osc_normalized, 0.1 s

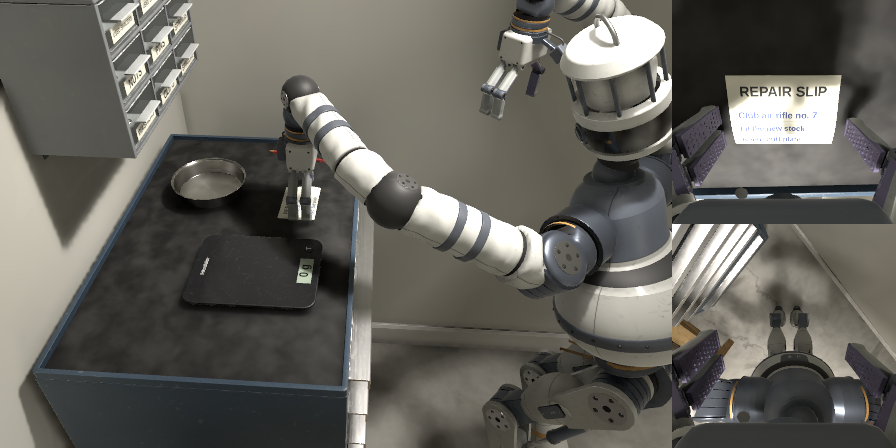R 279 36 185, 0 0 -100, 0 -100 0, 120. L 488 388 11, 0 0 -100, 69 -73 0, 118. Camera -225 930 685, 58 -51 -64, -66 -75 0

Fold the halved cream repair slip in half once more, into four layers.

[0.000, 0.000, 0.000, 0.000, 0.000, 0.000, -1.00, 0.002, 0.001, -0.008, 0.000, 0.000, 0.000, -0.97]
